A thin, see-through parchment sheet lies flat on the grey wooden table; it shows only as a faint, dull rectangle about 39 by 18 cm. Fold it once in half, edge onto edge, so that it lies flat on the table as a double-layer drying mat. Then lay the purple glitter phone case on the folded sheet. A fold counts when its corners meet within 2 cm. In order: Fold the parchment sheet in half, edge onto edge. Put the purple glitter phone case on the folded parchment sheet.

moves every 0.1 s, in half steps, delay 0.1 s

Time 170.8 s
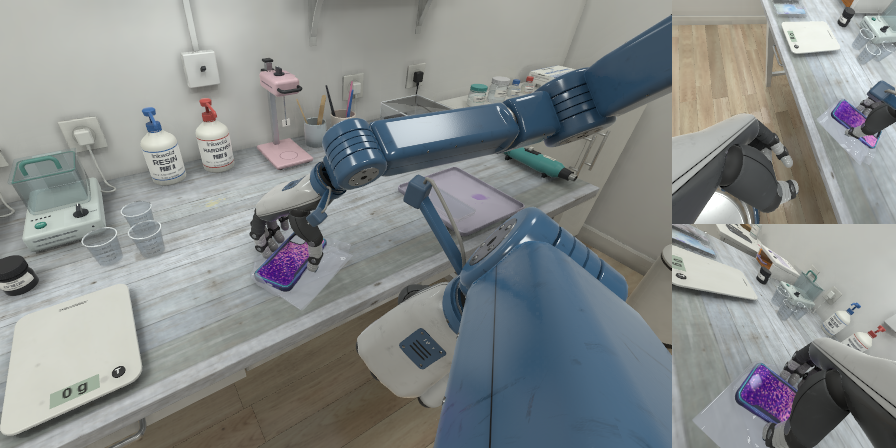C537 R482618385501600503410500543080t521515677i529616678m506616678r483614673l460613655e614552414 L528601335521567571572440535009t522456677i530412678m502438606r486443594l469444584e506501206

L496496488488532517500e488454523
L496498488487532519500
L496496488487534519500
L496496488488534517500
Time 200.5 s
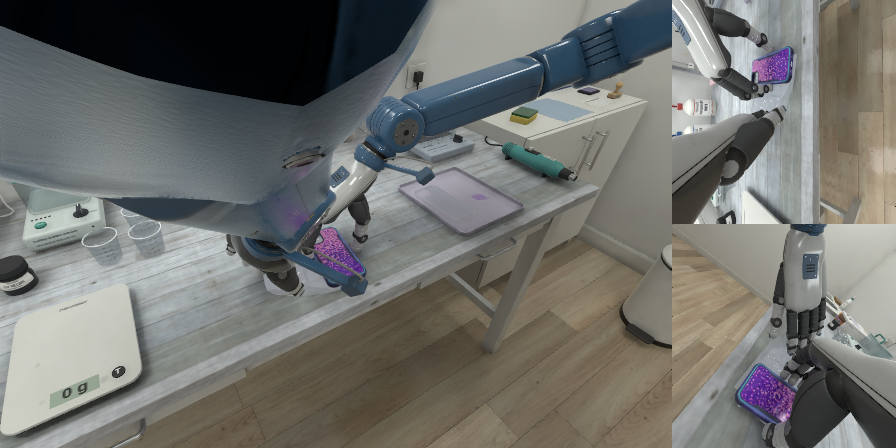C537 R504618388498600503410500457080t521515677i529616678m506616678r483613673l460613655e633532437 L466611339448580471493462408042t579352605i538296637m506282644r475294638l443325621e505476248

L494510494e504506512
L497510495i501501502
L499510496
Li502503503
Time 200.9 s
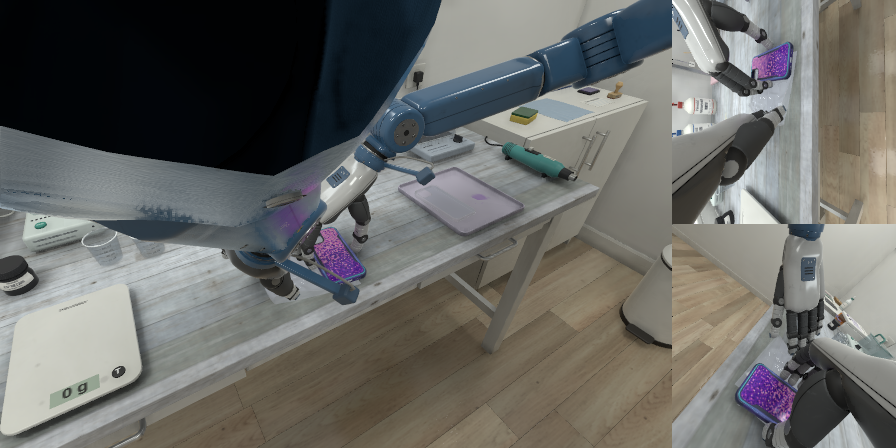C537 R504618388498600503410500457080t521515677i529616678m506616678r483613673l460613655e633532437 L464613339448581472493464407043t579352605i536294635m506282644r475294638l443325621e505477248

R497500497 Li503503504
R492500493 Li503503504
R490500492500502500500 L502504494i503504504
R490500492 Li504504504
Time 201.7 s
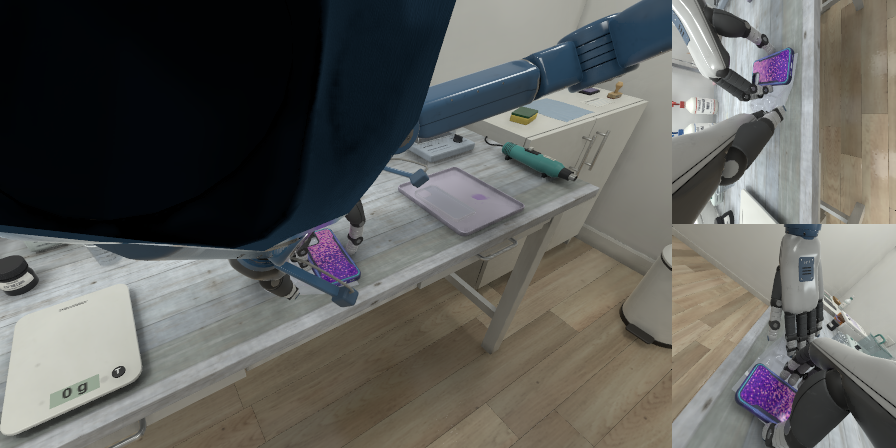C537 R501618386498600502409499458080t521515677i529616678m506616678r483613673l460613655e630534436 L464613339448581473493465407042t579352605i536296637m506282644r475294638l443325621e505478247

hold
Li505503504
Li506503504
hold
hold
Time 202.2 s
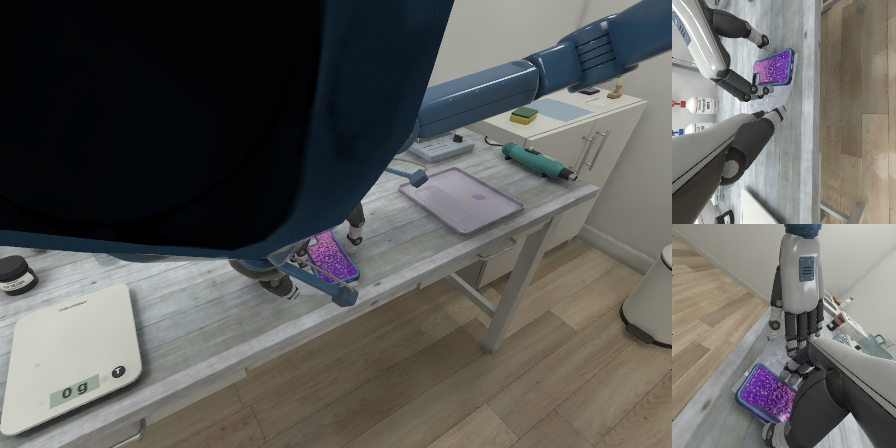C537 R501618386498600503409499458080t521515677i529616678m506616678r483613673l460613655e630534435 L464613339448581473493465406042t579352605i537296637m506282644r475294638l443325621e505478246

hold
hold
hold
hold
Li506504504
hold
hold
hold
hold
Li505503503
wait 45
Li505504504
hold
hold
Li505503504
L502498494
L503486492
L504474495
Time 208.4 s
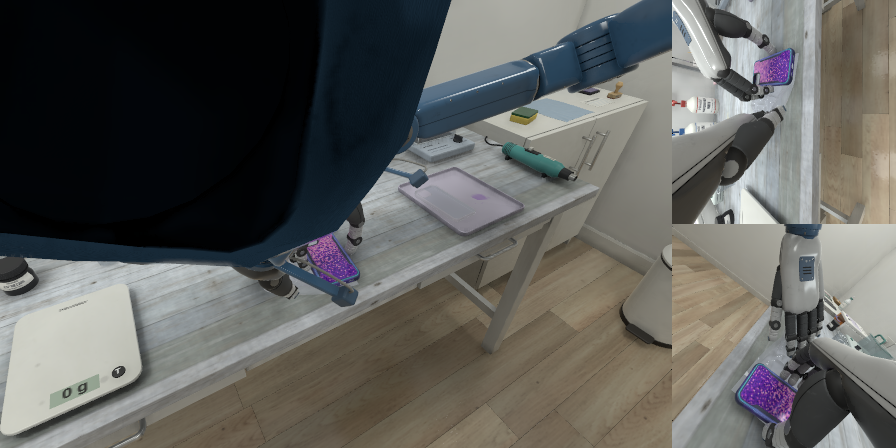C537 R501618386498600502409499458080t521515677i529616678m506616678r483613673l460613655e630534435 L464613339449581473494465406042t579352605i539297638m506282644r475294638l443325621e505477246

L507464498
L516462503i498499498
L523472508i496497497
L527492509i496497496
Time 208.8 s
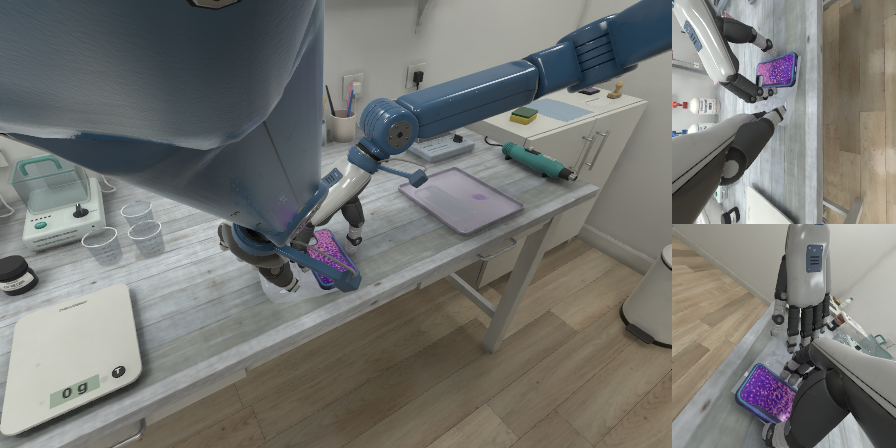C537 R501618386498600502409499458080t521515677i530616678m506616678r483613673l460613655e630534436 L465607339448580471493463407040t579352605i542299641m506282644r475294638l443325621e505472247

L519510506
L509522499
L497524495
L486518491
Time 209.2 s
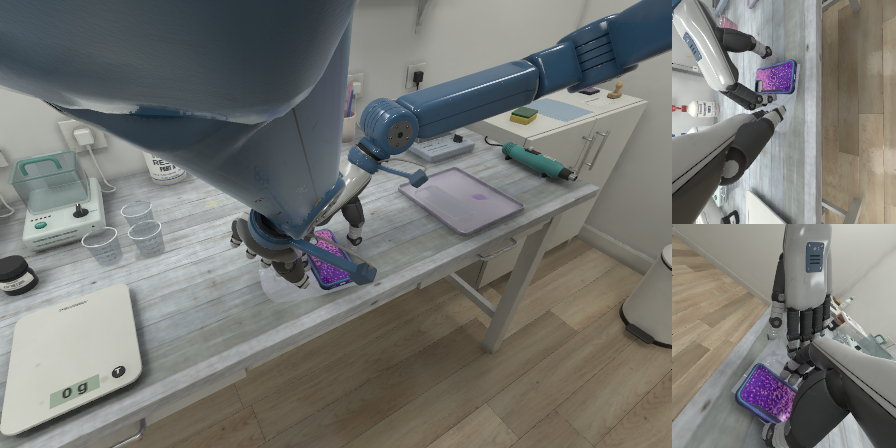C537 R501618386498600502409499458080t521515677i530616678m506616678r483613673l460613655e630534435 L469608340448580471494462408042t579352605i539297637m506282644r475294638l443325621e505473249

L481514487
L477508486e503508505
L477506486e503504509
L482502490e503502509
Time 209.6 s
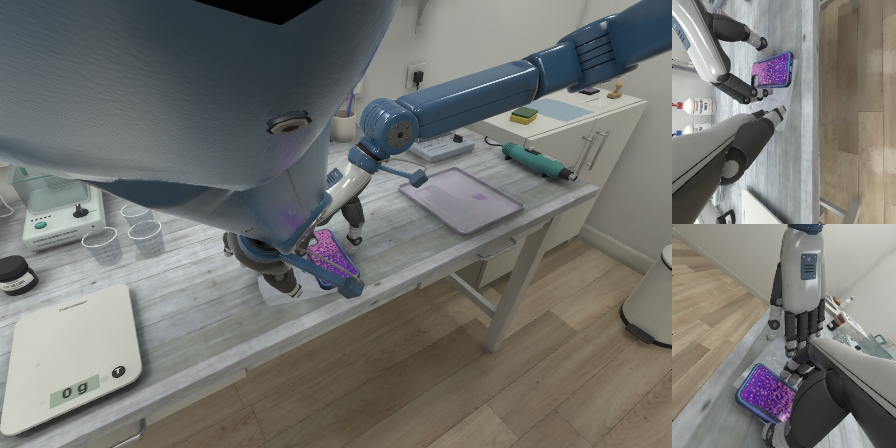C537 R501618386498600502409499458080t521515677i530616678m506616678r483613673l460613655e630534435 L465611339448580471493462408042t579352605i538296637m506282644r475294638l443325621e506475248

L488504492e504500512
L492506493
L497510495i500501502
L502510494i500502503
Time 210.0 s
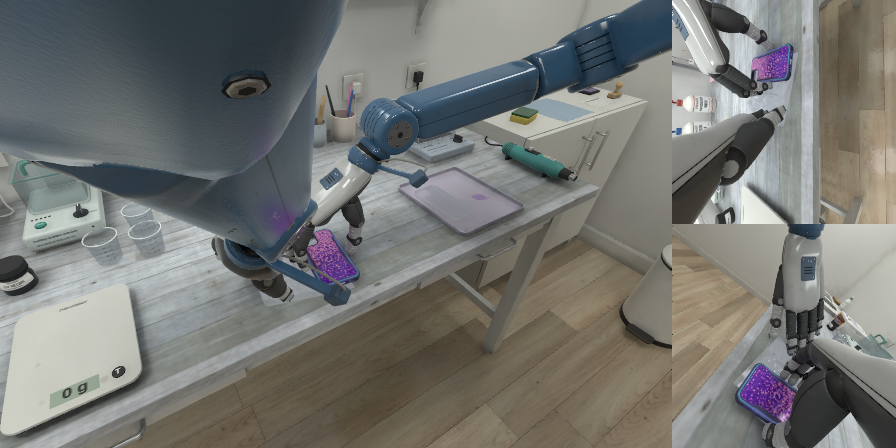C537 R501618386498600502409499458080t521515677i529616678m506616678r483613673l460613655e630534435 L461612338448580472493463407042t579352605i538295635m506282644r475294638l443325621e506474249

hold
R501496498499500497500 Li502503504
R500490500495500496500 Li502504505
R499484502491500495500
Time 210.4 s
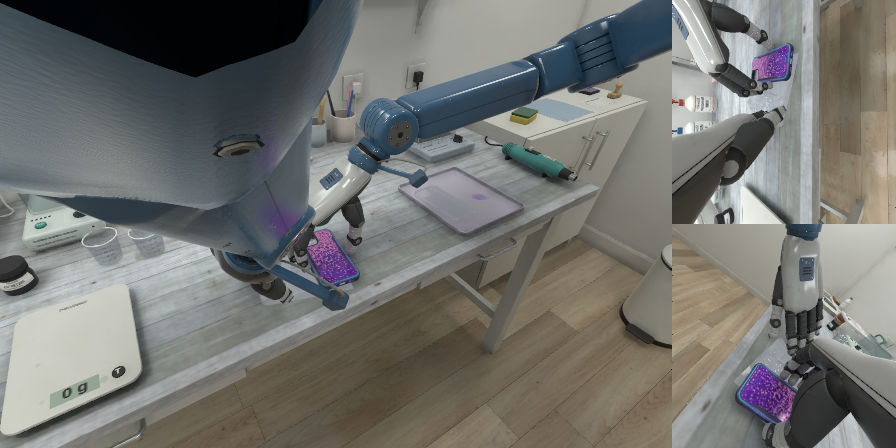C537 R501618386499600502409500458080t521515677i529616678m506616678r483613673l460613655e630534435 L461613338448581473493464407043t579352605i536294635m506282644r475294638l443325621e506475248

R499480504485500493500 Li503503503
R498478506484500492500 Li503503503
R496480507482500492500 Li503504504
R496482507482500492500 Li503505506
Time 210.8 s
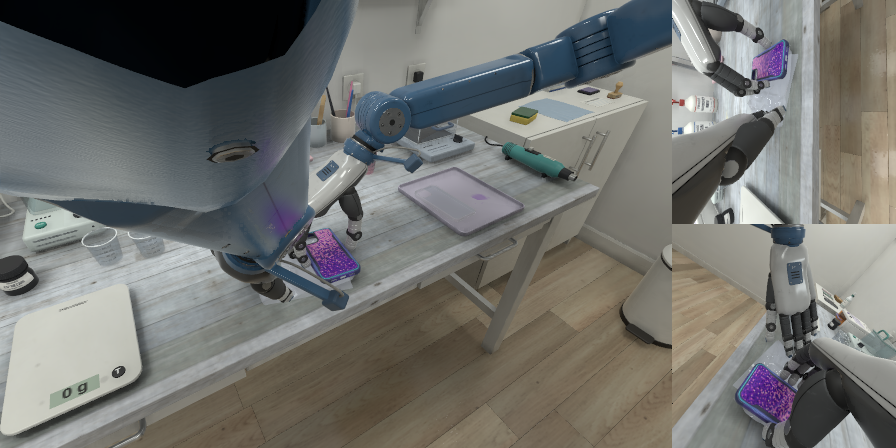C537 R501615387503600493409500458080t521515677i529616678m506616678r483613673l460613655e629532437 L461613338448581473493465407043t579352605i537295635m506282644r475294638l443325621e505475248

R496484507482500492500 Li504505506
R496484507484500492500 Li504505506
R498484506485500493500
R499488504489500494500 Li504505505
